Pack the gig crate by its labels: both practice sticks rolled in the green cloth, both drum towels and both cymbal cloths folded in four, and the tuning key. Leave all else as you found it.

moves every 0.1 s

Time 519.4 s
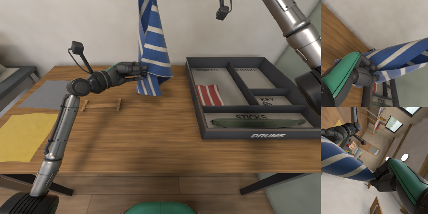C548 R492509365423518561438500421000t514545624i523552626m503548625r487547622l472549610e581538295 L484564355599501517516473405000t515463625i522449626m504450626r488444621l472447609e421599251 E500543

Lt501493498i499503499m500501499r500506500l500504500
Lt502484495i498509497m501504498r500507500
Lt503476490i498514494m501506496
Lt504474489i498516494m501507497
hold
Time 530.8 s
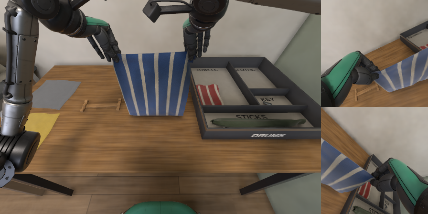C548 R523551345517598513498487599000t515545623i523553626m503547625r487547622l472549610e595515285 L465551344525596513503513401000t514458625i523449626m505451626r488453621l472451609e410572281 E500543

R500526475493501500500 L499525477493502500500e481504482
R500525475493501500500 L499526477493501500500e477502481
R500525475493501500500 L500526476493502500500e476499481
R500525475493501500500 L500525475493502500500e481502481
R500524475494501500500 L500523475493502500500
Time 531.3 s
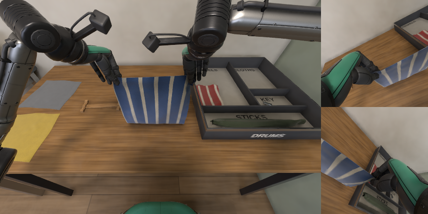C548 R523564332517598501499499600000t515545623i523553626m503547625r487547622l472549610e598519284 L465564332526597501500501400000t514458625i523449626m505451626r488453621l472451609e400574271 E500543

R500523475493501500500 L501523476493502500500t503477490
R500523476493502500500 L502523477493502500500m500507496
R500523475493502500500 L502524476493502500500
R499524474493501500500 L501525475493502500500
R499524474492501500500e500506501 L500525474493502500500
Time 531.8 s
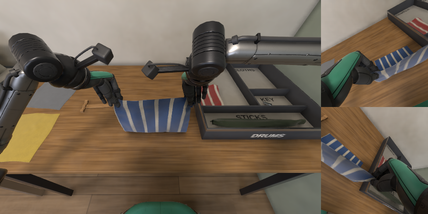C548 R523576319517598490502510599000t515546623i523553626m503547625r487547622l472549610e599523284 L465576319526596489497490401000t514458625i523449626m504451626r488453621l472451609e397579262 E500543

R499525474492501499500t503518492 L501525473493502500500
R500526475493501499500 L501526473493502500500
R501525476493501500500 L500525475493502500500
R502517484 L500516484
hold
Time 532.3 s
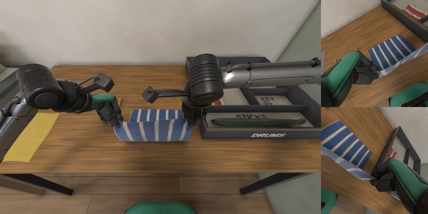C548 R523586308517596480503520598000t515546623i523553626m503547626r487547622l472549610e599527285 L465586308525595480494481402000t514457624i523449626m504451626r488453621l472451609e393582251 E500543

L500500500499500501500
hold
L500500500
hold
hold
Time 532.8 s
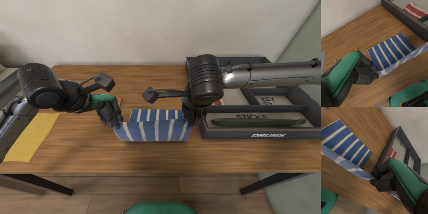C548 R523586308517596479503520598000t515546623i523553627m503547626r487547622l472549610e599527284 L465586308525595479495480402000t514457624i523449626m504451626r488453621l472451609e393582252 E500543

hold
L501500500
hold
hold
hold
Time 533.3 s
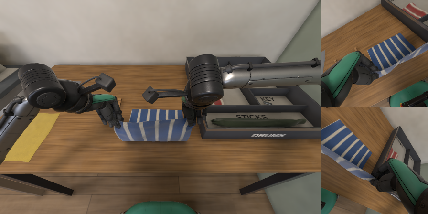C548 R523586308517596480503520598000t515546623i523553627m503547626r487547622l472549610e599527284 L465586308525595479495480402000t514457624i523449626m504451626r488453621l472451609e394582252 E500543

hold
hold
hold
R500500500
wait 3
R500503513497501500500 L500503515497501500500
R500507526494501500500 L499506530494502500500
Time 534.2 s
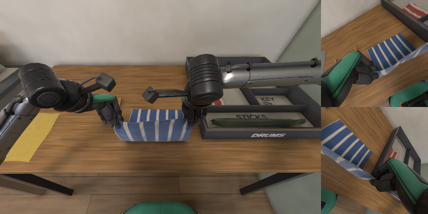C548 R523586310517596478504521598000t515546623i523553627m503547626r487547622l472549610e599527285 L465587309524594478494478403000t514457624i523449626m504451626r488453621l472451609e394582253 E500543

R500509535492501500500 L500508538493502499500
R500510534492501500500e490502507 L500509537493502499500
R501511530493502500500 L500509533494501500500
R501512527494501501500 L499510529494501501500
R501514525494501501500 L500513526494501501500
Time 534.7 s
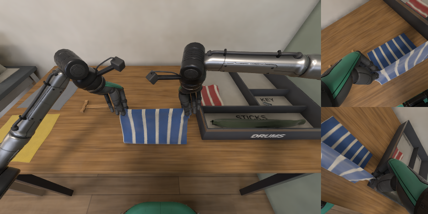C548 R523592325516592465506534594000t515546623i523553627m503548626r487547622l472549610e594531289 L465592326524591465491466406000t514457624i523449626m504451626r488453621l472451609e402581265 E500543

R501515526494501501500 L500514527494502500500
R500516525495501501500 L500516527495502500500
R500517524495501502500 L500517525495501501500
R499517522495501502500 L500517523495501501500
R499518521495501502500 L500517521495501501500
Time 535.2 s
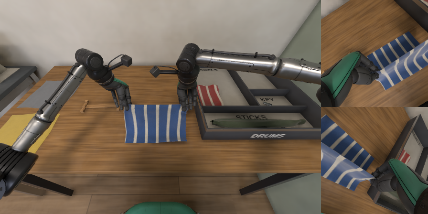C548 R523600337514588455506544589000t515546623i523553627m503548626r487547622l472549610e588535292 L465600339522587455489456411000t514457624i523449626m504451626r488453621l472451609e409579273 E500543

R500519520495501501500 L500518521495501501500
R501520520495501501500 L500519521496501501500
R501521520496501501500 L500521521496501501500
R500521519496501502500e483509506 L500523520496501501500
R500522518496501502500 L500522519496501501500
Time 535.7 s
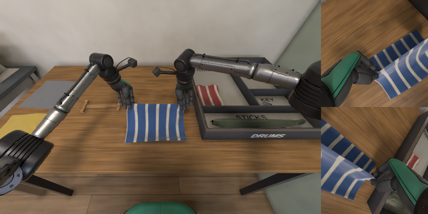C548 R523611347511584447507553585000t515546623i523553627m503548626r487547622l472549610e579541295 L465610349519582447487448415000t514457624i523449626m504451626r488453621l472451609e416577280 E500543

R500522517496500501500 L500521518497501500500
R501520515497500501500 L500520516497500500500
R500518513498500501500 L500519514498500501500
R500516511499501501500 L500517512499500501500
R500515508499500501500 L500516510499500501500
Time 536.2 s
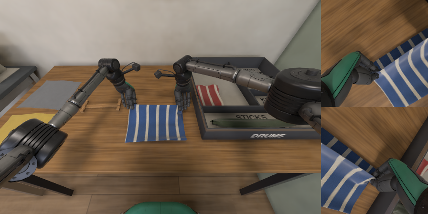C548 R523620354509581442506558581000t515546623i523553627m503548626r487547622l472549610e570547297 L465620357518579442487444419000t514457624i523449626m504451626r488453621l472451609e424574286 E500543

R501513508 L500515509
R501513507500500501500 L500515508500500501500
R500512506 L500513506500500501500
R501511504 L500511504500500501500
R500507502500500500500 L500507502
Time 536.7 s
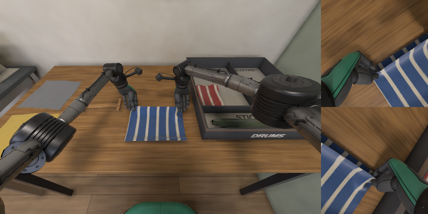C548 R523627357508581441505559581000t515546623i523553627m503548626r487547622l472549610e564550298 L465627360517579441487442419000t514457624i523449626m504451626r488453621l472451609e429572288 E500543

hold
hold
hold
Rt502515493i497486494m502495497r500501500l500501500 Lt503481492i497513495m500505497r500499500l500499500
Rt501503498i498495498m501503499r500507500l499506500 Lt502493496i498503498m500497498r499493501l499494500
Rt501489501i498506499m500512501r499516502l499512500 Lt501507499i499493499m500488500r500487501l499486501
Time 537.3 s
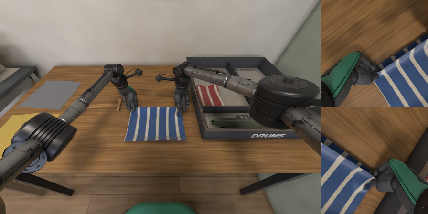C548 R523628358508581441505559581000t515546623i523554627m504549626r487549622l472551610e564551298 L465628361517579441488442419000t514458624i523449626m504450625r487450622l472449609e430572289 E500543

Rt500484502i499513501m500515501r500511500l500513500 Lt501512500i499487501m500488500r501490500l500486500
Rt500483502i498509499m501513500r501508499 Lt502512501i499485500m500488501r501492499
Rt500491501i499505499m501506499r501504499l501506500 Li499492499m500495500r500494500l501496499
Rt500498500i500500499m500501499 Lt500502500i499499499m500499500
Ri500499500m500499500 Ll500499500
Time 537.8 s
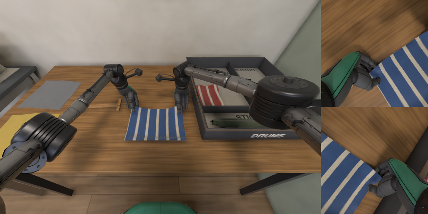C548 R523628358508581441505559581020t515529624i521564626m504564625r488564622l472566610e564551298 L465628361517579441488442419019t515470624i521436625m504437625r488436622l473435609e430572289 E500543

hold
Rt500501500
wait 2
R500499504 L500498504
R500497508501500500500 L500497508501500500500
R499496509 L500495510502500500500
R499494509503500500500 L500495508503500501500
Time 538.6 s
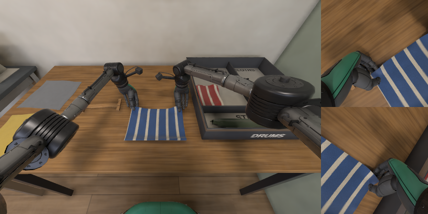C548 R523627360508581442505558581018t515530624i521563626m504563625r488564622l472566610e561551298 L465627363517580442488443419019t515470624i521436625m504437625r488436622l472434609e431570290 E500543

R500493508503500500500 L500493506503499500500
R500491507504499500500 L501490504504499500500
R499490506505498501500 L500488502505500500500
R499488506507496501500 L500486501506502501500
R499484505509494502500e520488500 L500483499508504502500
